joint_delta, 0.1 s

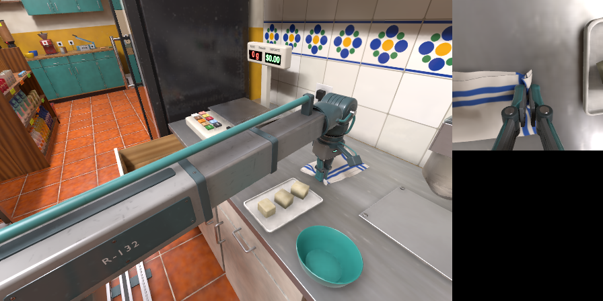R joints -5 92 141 141 0 -92 104, 787 71 876, 0 0 -100, -99 15 0, 4. Torso joints 586. Base. Camera 289 -242 1335, 39 74 -55, 86 -50 -7

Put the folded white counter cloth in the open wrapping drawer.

R501503501501500497499499 B500500500
